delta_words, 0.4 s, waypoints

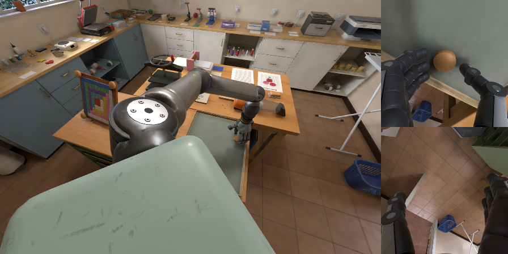R 461 287 -247, 0 100 0, -44 0 90, 126, tips 0 -75 145, 23 74 147, 0 74 147, -23 74 147. L 298 694 465, 1 100 -4, -19 4 98, 49, tips 0 34 145, 23 -33 147, 0 -33 146, -23 -33 146. Base. Head 64 52. Camera 730, 0 79 62, 100 0 0

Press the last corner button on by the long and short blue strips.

R right 1 L left 2 down 14 near 1 tipaway 0 close 1t500500501i500500500m500500500r500500500 B500500500 E500500
